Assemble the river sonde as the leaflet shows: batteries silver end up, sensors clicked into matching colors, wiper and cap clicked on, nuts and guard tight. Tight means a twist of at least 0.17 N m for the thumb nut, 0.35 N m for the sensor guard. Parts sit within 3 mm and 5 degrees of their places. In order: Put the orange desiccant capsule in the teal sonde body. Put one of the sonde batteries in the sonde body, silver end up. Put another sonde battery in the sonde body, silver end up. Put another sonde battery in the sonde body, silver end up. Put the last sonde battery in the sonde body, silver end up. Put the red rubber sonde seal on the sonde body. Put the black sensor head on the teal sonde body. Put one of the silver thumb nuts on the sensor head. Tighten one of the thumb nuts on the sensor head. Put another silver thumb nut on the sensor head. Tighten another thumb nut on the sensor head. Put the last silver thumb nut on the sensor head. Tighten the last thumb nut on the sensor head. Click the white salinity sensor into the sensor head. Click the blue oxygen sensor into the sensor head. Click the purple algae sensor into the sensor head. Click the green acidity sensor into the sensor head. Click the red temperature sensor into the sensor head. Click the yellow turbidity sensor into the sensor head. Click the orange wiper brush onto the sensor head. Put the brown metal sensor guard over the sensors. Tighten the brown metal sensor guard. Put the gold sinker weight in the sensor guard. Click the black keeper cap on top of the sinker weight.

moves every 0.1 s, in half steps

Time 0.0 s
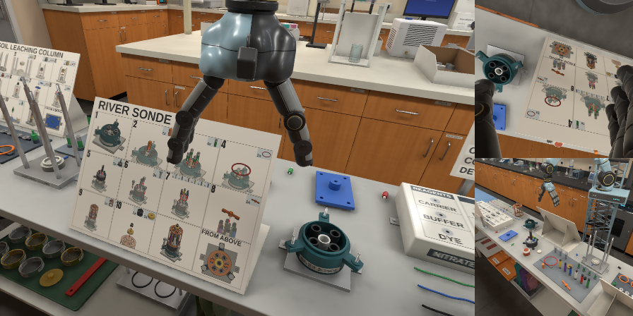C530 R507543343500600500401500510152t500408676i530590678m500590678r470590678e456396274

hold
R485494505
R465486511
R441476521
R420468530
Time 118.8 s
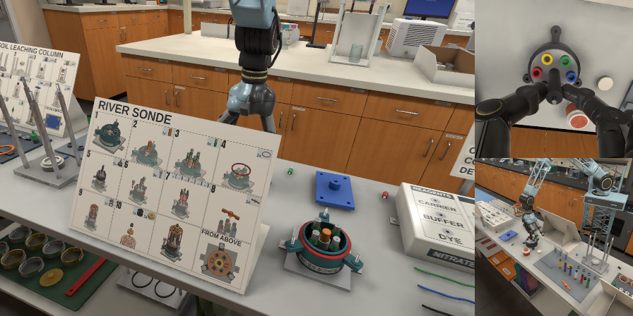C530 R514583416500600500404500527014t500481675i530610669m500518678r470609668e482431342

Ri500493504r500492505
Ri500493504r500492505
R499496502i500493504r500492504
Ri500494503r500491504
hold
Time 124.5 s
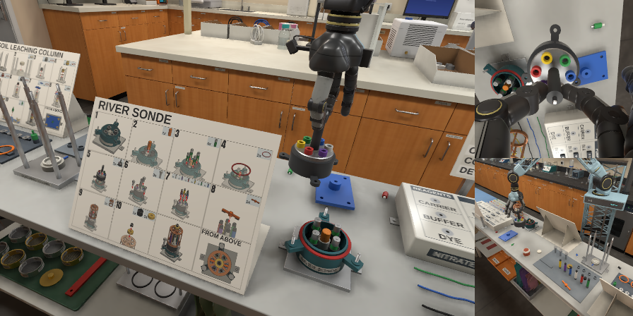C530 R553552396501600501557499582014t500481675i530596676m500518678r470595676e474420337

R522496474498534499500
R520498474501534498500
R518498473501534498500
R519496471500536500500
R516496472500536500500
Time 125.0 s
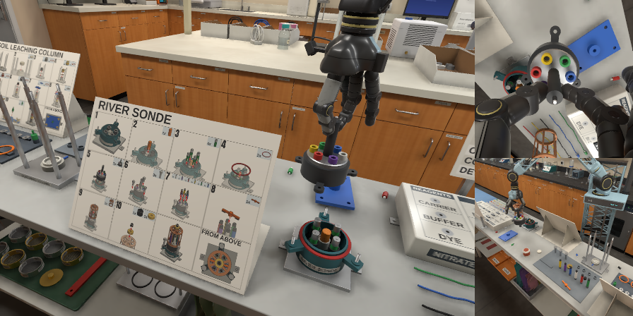C530 R558552389501600501580499560014t500481675i530596676m500518678r470595676e474420337

R513498469500534500500
R510496465500534500500
R508496464500534500500
R505498463500534500500
R498498458498534499500
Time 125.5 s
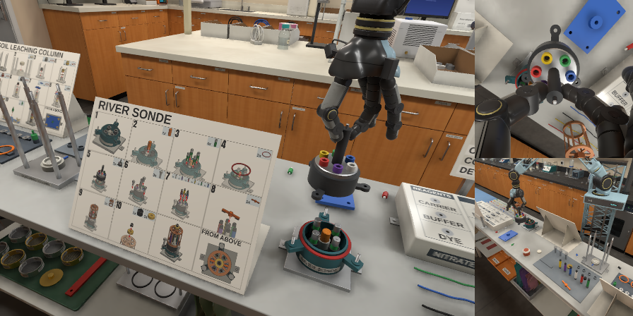C530 R561552380501600500595499532014t500481675i530596676m500518678r470595676e473418336

R494498456498536499500
R490496452500534500500
R486498451500534500500
R483498447500534500500
R480498448500534500500
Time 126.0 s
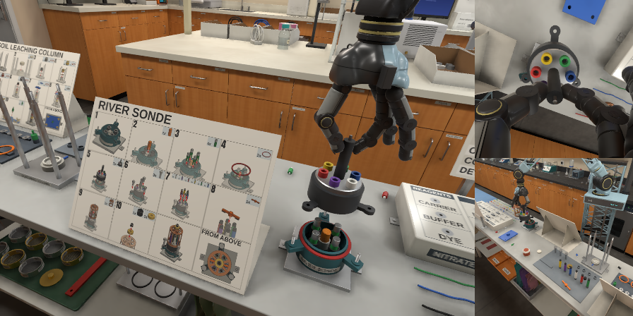C530 R557552367502600500600498501014t500481675i530596676m500518678r470595676e470414334

R483496447500534500500
R484500446498534499500
R484512454497530501500
R489522465499524502500
R493530480500514500500
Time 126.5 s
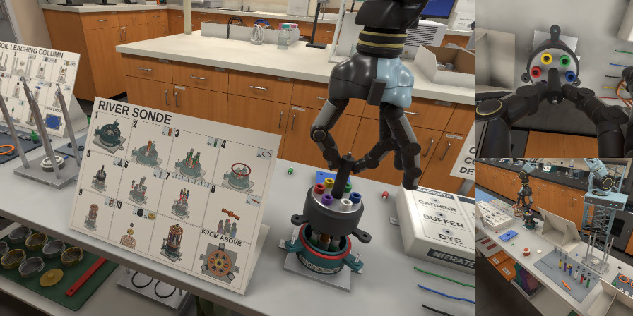C530 R554555356501600499597499476014t500481675i530596676m500518678r470595676e467411332

R498530490
R498524499
R500516500
R500508500
R500500500
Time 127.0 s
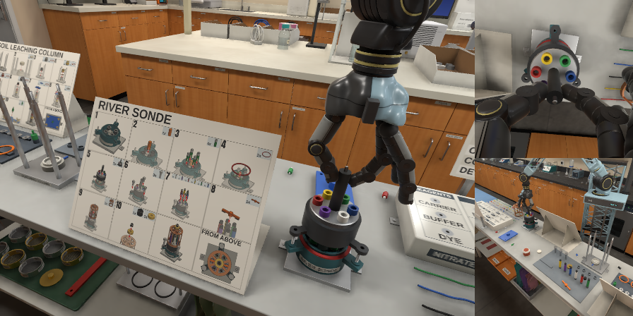C530 R554561355502600499596498474014t500481675i530596676m500518678r470595676e469414334

hold
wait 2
R498500499
R498504499
R498506499
R498506499
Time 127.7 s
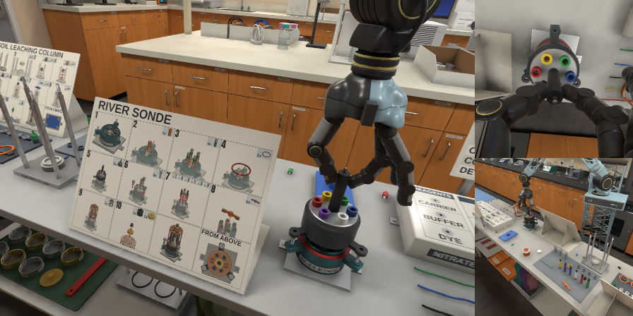C530 R554562355502600499597498474014t500481675i530596676m500518678r470595676e470414334

R498506499
R498506499
R500506500
R500506500
R500506500
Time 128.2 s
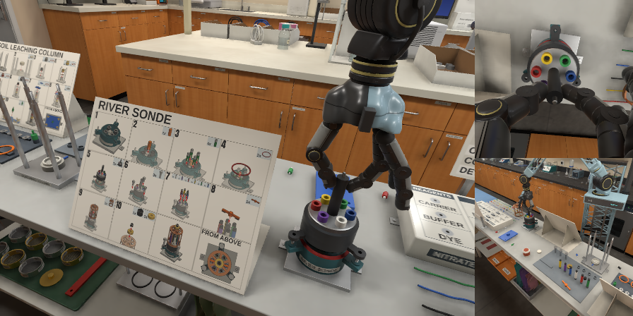C530 R554564355502600499597498474014t500481675i530596676m500518678r470595676e471415334

R500506500
R498506499
R498506499
R498506499
R500506500
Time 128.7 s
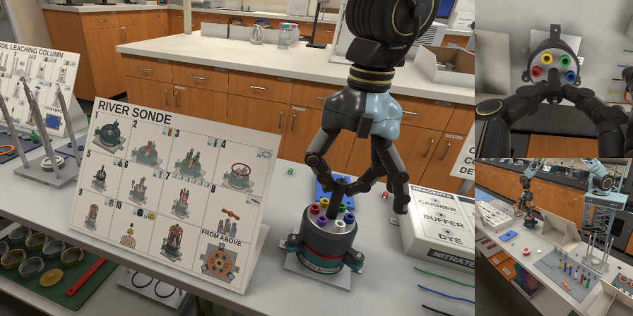C530 R553566355502600499597498474014t500481675i530596676m500518678r470595676e472416335

R500506500
R500506500
R498506499
R498504499
R498506499
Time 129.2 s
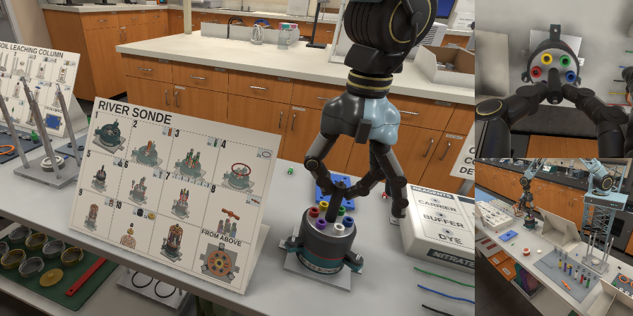C530 R553568355502600499597498474014t500481675i530596676m500518678r470595676e472417335

R500498500
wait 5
R498500499t500512496i500499500m500480492
Rt500499500i500501500m500499500
Ri500501500m500501500
hold
Rt500500499i500499500
Rt500499500i500501499m500500499r500502499
R500500500t500495500i500503498m500504500r500504498
Rt500489500i500515492m500508500r500516492
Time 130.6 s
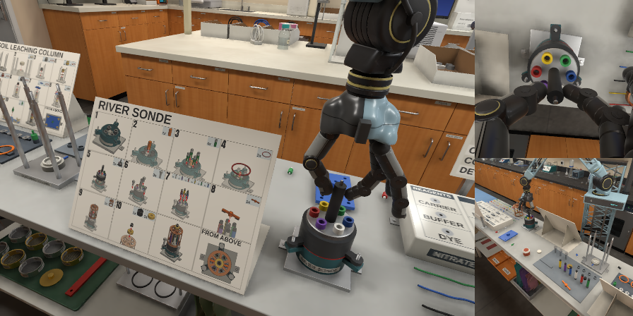C530 R553568355502600499597498474021t500478675i530597675m500522678r470596675e472417335

Rt500491500i500517490m500508500r500520489
Ri500516490m500504500r500516490
Ri500514490r500513490
Ri500511492r500510492
R500478500502498501500i500507494
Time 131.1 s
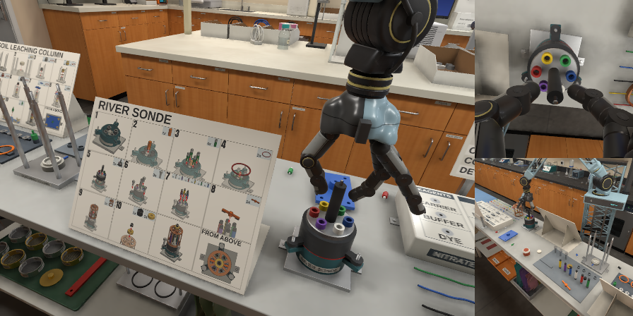C530 R553568355502600499597498474036t500469675i530621660m500529678r470621660e472417335

R500440500501498503500i500503497
R501430498501500503500i500501499
R498460499i500505496r500501499
hold
R500502500499500502500i500502498
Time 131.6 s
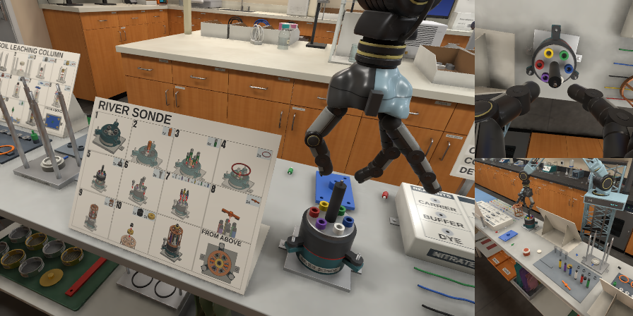C530 R553558355501600500597499474036t500469675i530624657m500529678r470624657e468412332

R500500500
hold
R504496506
R508484516
R511476537500498500500
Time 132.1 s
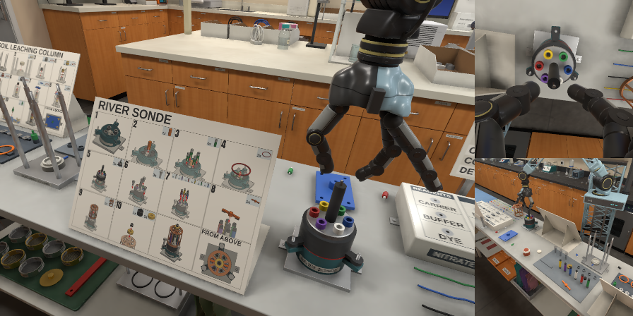C530 R554556356500600500597500474036t500469675i530624657m500529678r470625657e469413333

R514472560500494500500
R512478581500490500500
R508488596500484500500
R495496602500480500500
R474502600500480500500
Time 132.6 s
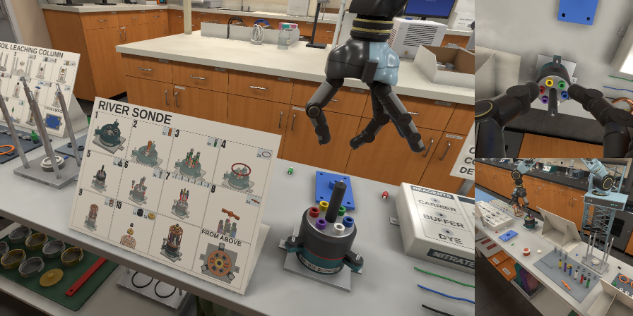C530 R556552377500600499599500485036t500469675i530624657m500529678r470625657e468417341

R450506590500482500500
R430512579500482500500
R418516572501484498500
R411518567503484499500
R407518563502484501500
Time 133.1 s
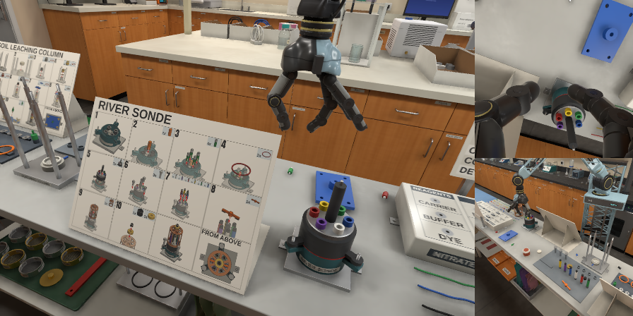C530 R538555398500600500600500501036t500469675i530624657m500529678r470625657e459417349

R407518561500484500500
R409520562500486500500
R410520560499486502500
R413518559500486500500
R410520556500486500500
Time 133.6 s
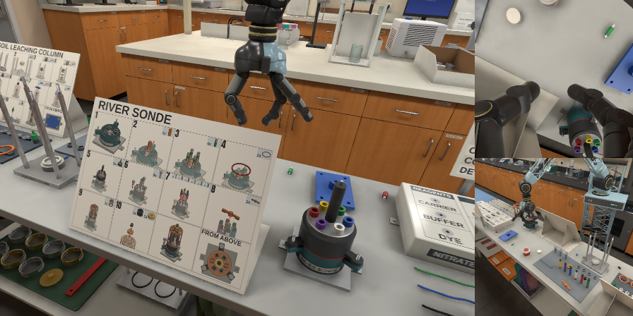C530 R515560414500600499599500514036t500469675i530624657m500529678r470625657e449416355

R405518551500486500500
R403516546500486500500
R403516540502488501500
R401516535501488503500
R400516532499490502500
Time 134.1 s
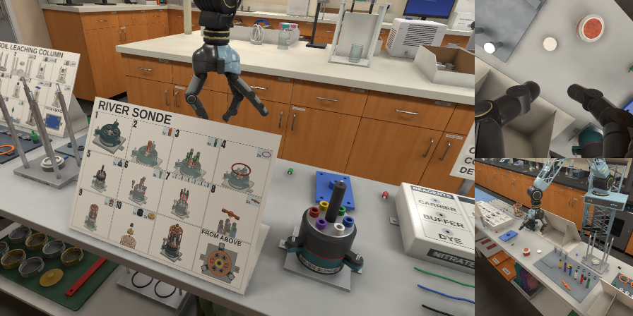C530 R490565426500600500597500526036t500469675i530624657m500529678r470625657e437416361

R400518528500490500500
R401518524500492500500
R401516519500492500500
R401514519500492500500
R397514518500492500500
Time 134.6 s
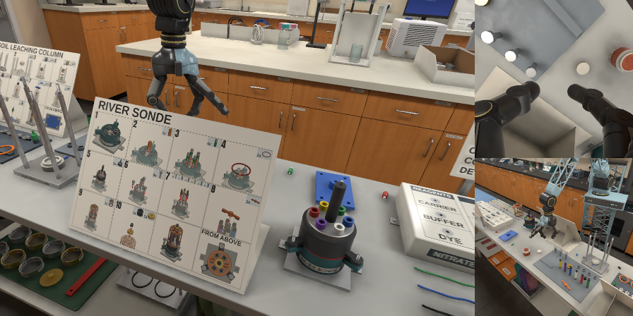C530 R463570433500600499594500534036t500469675i530624657m500529678r470625657e424415364

R399516519500492500500
R401518519500492500500
R407526515499492502500
R415534506499494502500
R432546496
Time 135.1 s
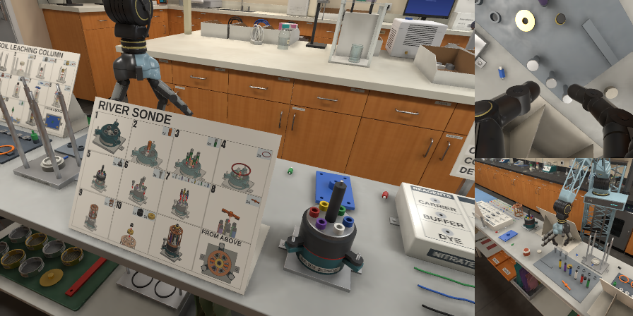C530 R438576436500600499592500540036t500469675i530624657m500529678r470625657e412417368

R451554488502498501500
R469558485
R484558487
R490554492
R495550496
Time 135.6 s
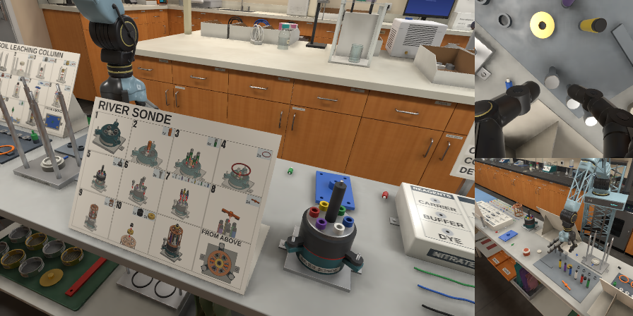C530 R430590434500600499591500541036t500469675i530624657m500529678r470625657e410423375

R498540499
R501528498
R501516498
hold
hold
